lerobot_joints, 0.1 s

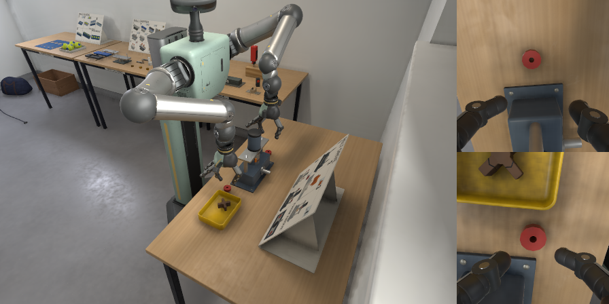R joints 118 64 -131 133 -70 -2 -35, 376 -307 862, 0 1 -100, -99 -17 -1, 40, tips 0 -30 145, 23 102 129, 0 28 147, -23 102 129. L joints 120 7 -115 112 -59 19 6, 424 -17 935, 1 -1 -100, 99 -15 1, 57, tips 0 43 145, 23 -99 132, 0 -31 146, -23 -102 129. Torso joints 690. Base. Camera 820 -1002 1625, -42 68 -60, 86 51 -3
{"right_j1.pos": 117.8, "right_j2.pos": 63.6, "right_j3.pos": -130.9, "right_j4.pos": 133.1, "right_j5.pos": -70.0, "right_j6.pos": -1.9, "right_j7.pos": -34.9, "right_grip.pos": 32, "right_thumb_x.pos": 0.0, "right_thumb_y.pos": -29.7, "right_thumb_z.pos": 144.8, "right_index_x.pos": 23.0, "right_index_y.pos": 102.5, "right_index_z.pos": 129.4, "right_middle_x.pos": 0.0, "right_middle_y.pos": 28.0, "right_middle_z.pos": 146.8, "right_ring_x.pos": -23.0, "right_ring_y.pos": 102.5, "right_ring_z.pos": 129.1, "left_j1.pos": 119.7, "left_j2.pos": 6.6, "left_j3.pos": -114.9, "left_j4.pos": 112.2, "left_j5.pos": -59.1, "left_j6.pos": 19.1, "left_j7.pos": 5.9, "left_grip.pos": 45, "left_thumb_x.pos": 0.0, "left_thumb_y.pos": 43.1, "left_thumb_z.pos": 145.2, "left_index_x.pos": 23.0, "left_index_y.pos": -98.9, "left_index_z.pos": 132.4, "left_middle_x.pos": 0.0, "left_middle_y.pos": -31.2, "left_middle_z.pos": 146.4, "left_ring_x.pos": -23.0, "left_ring_y.pos": -102.3, "left_ring_z.pos": 129.5, "t1.pos": 690.0, "forward.pos": 0.0, "left.pos": 0.0, "turn_left.pos": 0.0}

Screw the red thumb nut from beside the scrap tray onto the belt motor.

{"right_j1.pos": 118.0, "right_j2.pos": 63.7, "right_j3.pos": -130.9, "right_j4.pos": 133.2, "right_j5.pos": -70.1, "right_j6.pos": -1.8, "right_j7.pos": -34.9, "right_grip.pos": 32, "right_thumb_x.pos": 0.0, "right_thumb_y.pos": -29.9, "right_thumb_z.pos": 144.8, "right_index_x.pos": 23.0, "right_index_y.pos": 101.9, "right_index_z.pos": 130.3, "right_middle_x.pos": 0.0, "right_middle_y.pos": 28.1, "right_middle_z.pos": 146.8, "right_ring_x.pos": -23.0, "right_ring_y.pos": 102.5, "right_ring_z.pos": 129.0, "left_j1.pos": 116.3, "left_j2.pos": 6.7, "left_j3.pos": -119.4, "left_j4.pos": 112.9, "left_j5.pos": -56.0, "left_j6.pos": 14.0, "left_j7.pos": 4.3, "left_grip.pos": 36, "left_thumb_x.pos": 0.0, "left_thumb_y.pos": 33.6, "left_thumb_z.pos": 145.2, "left_index_x.pos": 23.0, "left_index_y.pos": -102.3, "left_index_z.pos": 129.2, "left_middle_x.pos": 0.0, "left_middle_y.pos": -28.4, "left_middle_z.pos": 146.4, "left_ring_x.pos": -23.0, "left_ring_y.pos": -102.3, "left_ring_z.pos": 129.6, "t1.pos": 689.3, "forward.pos": 0.0, "left.pos": 0.0, "turn_left.pos": 0.0}
